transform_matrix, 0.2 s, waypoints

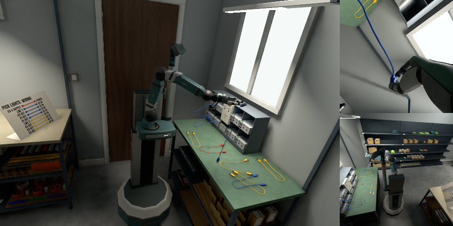R 487 473 528, 96 25 16, -23 96 -14, 3, tips 16 36 124, 16 62 126, 7 45 63. Base. Camera 1362 -335 918, -85 32 -41, 31 95 10
matrix: 0.189 -0.226 0.956 0.487 -0.102 0.963 0.248 0.473 -0.977 -0.145 0.159 0.528; gripper: 0.003; thumb: 0.016 0.036 0.124; index: 0.016 0.062 0.126; middle: 0.007 0.045 0.063
base: 0.000 0.000 0.000

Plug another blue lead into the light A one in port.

matrix: 0.173 -0.076 0.982 0.526 -0.130 0.986 0.100 0.377 -0.976 -0.145 0.160 0.528; gripper: 0.000; thumb: 0.017 0.047 0.120; index: 0.017 0.050 0.122
